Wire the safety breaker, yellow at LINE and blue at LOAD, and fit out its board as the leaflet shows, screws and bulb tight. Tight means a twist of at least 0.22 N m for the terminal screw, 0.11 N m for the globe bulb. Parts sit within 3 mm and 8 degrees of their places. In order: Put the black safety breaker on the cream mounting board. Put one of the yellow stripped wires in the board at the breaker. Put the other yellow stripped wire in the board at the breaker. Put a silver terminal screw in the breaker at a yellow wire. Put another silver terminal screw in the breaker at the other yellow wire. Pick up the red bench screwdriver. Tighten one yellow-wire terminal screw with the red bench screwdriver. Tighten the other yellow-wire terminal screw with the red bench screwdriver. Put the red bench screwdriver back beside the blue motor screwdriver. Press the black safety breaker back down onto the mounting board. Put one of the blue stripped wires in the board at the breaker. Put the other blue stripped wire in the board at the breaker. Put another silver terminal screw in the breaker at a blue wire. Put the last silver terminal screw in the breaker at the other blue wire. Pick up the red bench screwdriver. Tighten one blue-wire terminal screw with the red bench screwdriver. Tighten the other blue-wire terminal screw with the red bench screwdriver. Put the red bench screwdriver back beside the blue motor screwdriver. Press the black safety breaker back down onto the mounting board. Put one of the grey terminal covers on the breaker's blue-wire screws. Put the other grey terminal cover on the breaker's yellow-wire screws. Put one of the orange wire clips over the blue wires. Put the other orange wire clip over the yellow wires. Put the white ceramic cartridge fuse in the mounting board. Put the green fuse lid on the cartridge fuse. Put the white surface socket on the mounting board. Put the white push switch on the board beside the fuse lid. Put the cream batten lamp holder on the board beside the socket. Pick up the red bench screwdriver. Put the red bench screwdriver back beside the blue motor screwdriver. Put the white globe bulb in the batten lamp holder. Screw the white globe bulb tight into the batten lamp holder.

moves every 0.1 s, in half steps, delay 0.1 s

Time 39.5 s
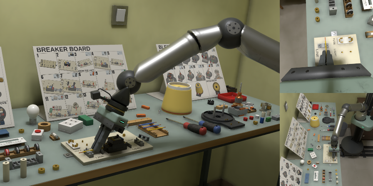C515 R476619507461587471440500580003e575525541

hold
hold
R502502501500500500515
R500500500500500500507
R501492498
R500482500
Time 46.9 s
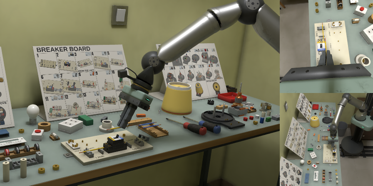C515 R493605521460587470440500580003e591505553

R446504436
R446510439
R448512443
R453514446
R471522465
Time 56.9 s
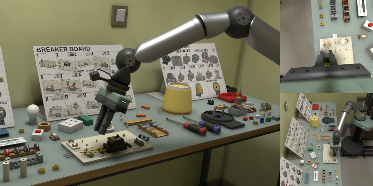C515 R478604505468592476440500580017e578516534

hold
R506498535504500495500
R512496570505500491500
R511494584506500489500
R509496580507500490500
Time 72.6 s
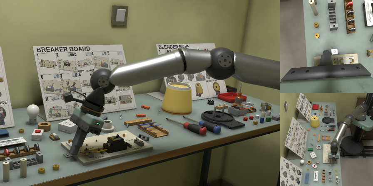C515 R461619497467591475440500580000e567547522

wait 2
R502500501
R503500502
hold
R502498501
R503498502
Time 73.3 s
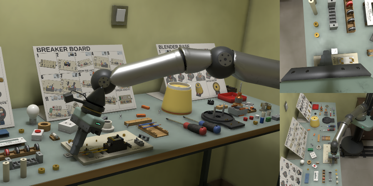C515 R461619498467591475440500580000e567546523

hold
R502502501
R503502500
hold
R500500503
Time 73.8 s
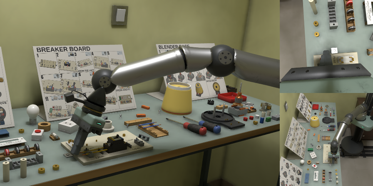C515 R462619498467591475440500580000e567545524

R500502503
R502500501
hold
R502500501
R503500502
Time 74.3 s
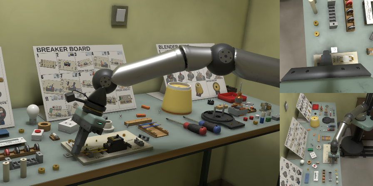C515 R462619498467591475440500580000e567544524

R503500502
hold
R500500503
hold
hold
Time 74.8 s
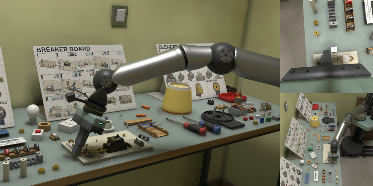C515 R462619499466591475440500580000e567543525

hold
R498498499
R497494498
R495476496
R498456499501500498516
R504448508504500495500
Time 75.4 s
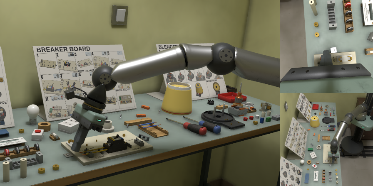C515 R462616498467591475440500580000e567544524

R509452517506500492500
R514456521507500490500
R514456518507500490500
R509472512505498494500
hold
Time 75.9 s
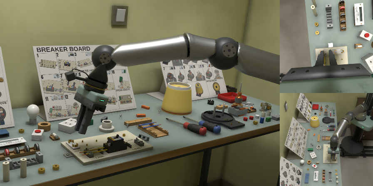C515 R464604502473594480440500580016e568539523

hold
hold
R518500532502496497500
R537500566506492492500
R545494580506490492500
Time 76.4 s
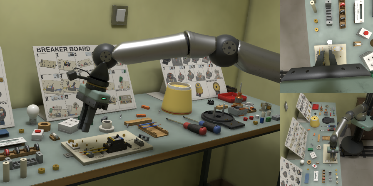C515 R467603508476595481438500579016e569537524

R542496573506490492500
R543496576509490492500
R544496577509490492500
R543496576506490492500
R543496579506490492500
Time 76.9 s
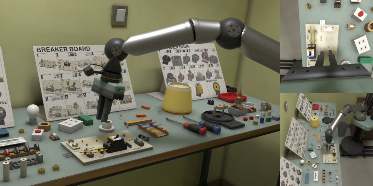C515 R479602529485598486431499572016e574525537

R543500576507488490500
R541502572507488490500
R536510571508490493500
R532518570508488493500
R529520570508486493500
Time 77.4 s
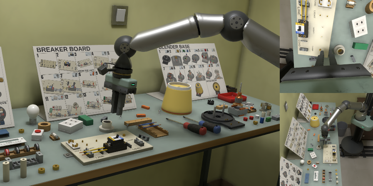C515 R489602547492599491424500565016e579520546

R529522570506486495500
R530518569506488495500
R527518564506488495500e508508532
R517528543
R508536526501498498500
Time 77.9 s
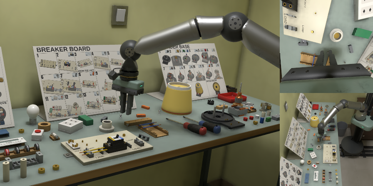C515 R498609567498600497416501555016e582521554

R503542515
R503542515
R503526510
hold
hold
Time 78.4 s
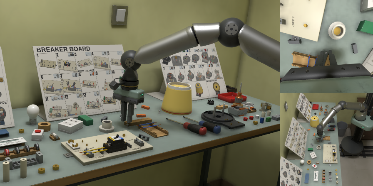C515 R499618571499600497416501554016e581526557

hold
R500504500
R500510500
R500514500
R500512500
R500510500
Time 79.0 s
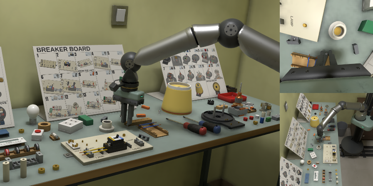C515 R499620571499600497416501554016e581527558

R500510500
R500508500
hold
hold
hold
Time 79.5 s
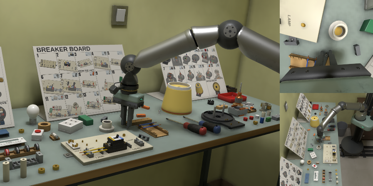C515 R499622571499600497416501554016e580528558

R503500500
R503502500
hold
hold
R500500500500500500497
R500500500500500500508
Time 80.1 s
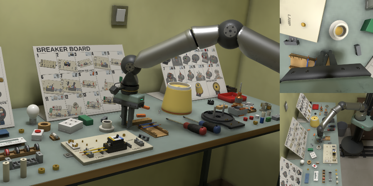C515 R499622571499600497416501554016e580527558

R500500500500500500508
R500500500500500500508
R500500500500500500508
R500500500500500500508
R500500500500500500508
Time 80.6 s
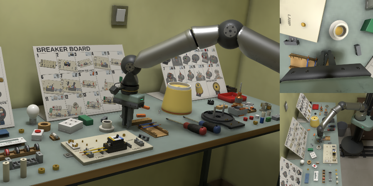C515 R499622571499600497416501554009e580527558

R500500500500500500508
hold
hold
R500500500500500500508
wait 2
R500480500
R501458498
R498444486500508500500
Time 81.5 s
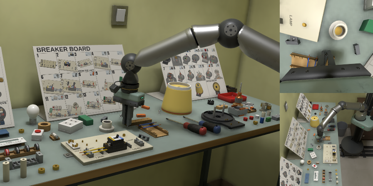C515 R499620571499600497416501554009e581527558

R493440470500516500500
R492438461500520500500
R492442458500522500500
R486464449500524500500
R478488437500528500500
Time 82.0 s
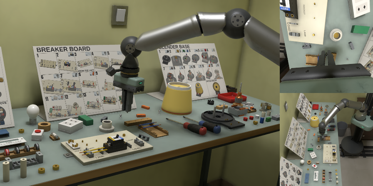C515 R497603562498600497427500568009e582518552

R476498433501530498500
R477498435500530500500
R479496436500530500500
R479496436500530500500
R477496435500530500500
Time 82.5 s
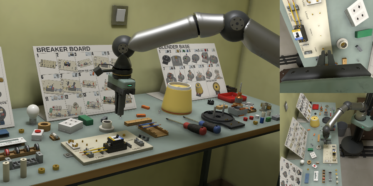C515 R491602544498600498449501586009e578519541

R477496435500530500500
R477496435500530500500
R479498436500530500500
R479496436499530502500
R477498435499528502500
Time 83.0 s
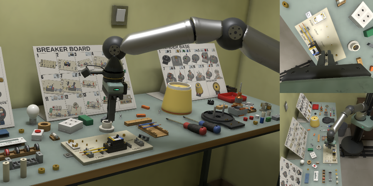C515 R484601526497600499476500597009e573525529

R489516436500516500500
R500534442500506500500
R504536465
R500532490
R499532502
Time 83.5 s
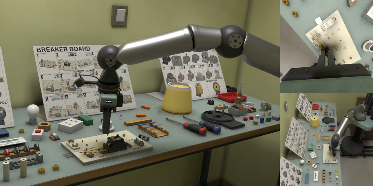C515 R483607512497600499486500599009e571530521

R500530503
R502518501
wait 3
R500500500
hold
R497500500
hold
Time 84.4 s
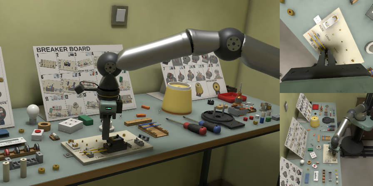C515 R482611512497600499486501599009e570532521

R498502499
R498502499
R498502499
hold
R500502500
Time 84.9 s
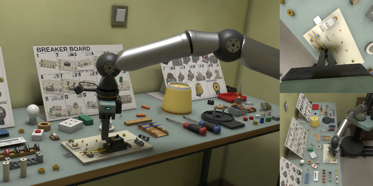C515 R482612512497600499486501599009e570533521

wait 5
R502502501
hold
R500502500
hold
R501502498
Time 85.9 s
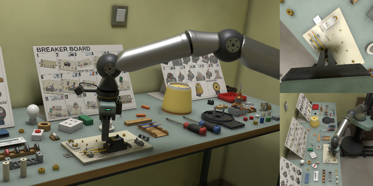C515 R482612513497600499486501599009e570533521

R500502500
R500504500
hold
R500502500
hold
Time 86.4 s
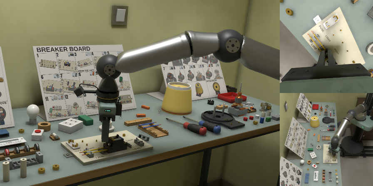C515 R482613512497600499486501599009e570533521

R498502499
hold
R500504500
R502504501
hold
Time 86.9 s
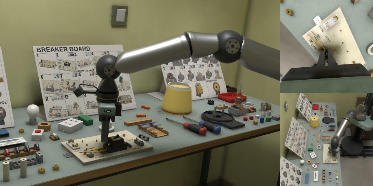C515 R482613512497600499486501599009e570534521

R500502500
R500502500
hold
hold
hold
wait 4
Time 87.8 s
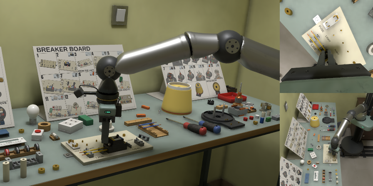C515 R482614512497600499486501599009e570534521

R500502500500500500490
R500504500500500500514
R500502500500500500504
hold
hold
R500500500
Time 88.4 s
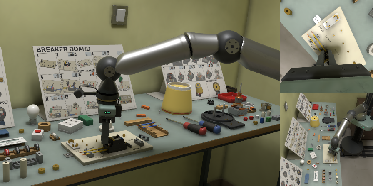C515 R482615512497600499486501599012e570534521

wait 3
R500496500
R500492500
R500486500
R498484499
R498482499
